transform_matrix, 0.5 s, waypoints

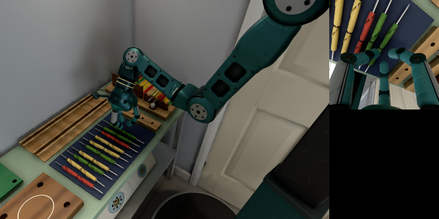R 399 179 53, 0 0 -100, 38 -93 0, 21, tips 0 -19 152, 16 9 152, -16 9 152. Base. Camera -108 453 653, 54 -50 -67, -60 -79 10
matrix: 0.926 0.377 -0.003 0.399 0.377 -0.926 -0.005 0.179 -0.005 0.003 -1.000 0.053; gripper: 0.021; thumb: 0.000 -0.019 0.152; index: 0.016 0.009 0.152; middle: -0.016 0.009 0.152
base: 0.000 0.000 0.000

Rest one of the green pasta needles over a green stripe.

matrix: 0.934 0.356 -0.003 0.399 0.356 -0.934 0.002 0.180 -0.002 -0.002 -1.000 0.022; gripper: 0.020; thumb: 0.000 -0.019 0.153
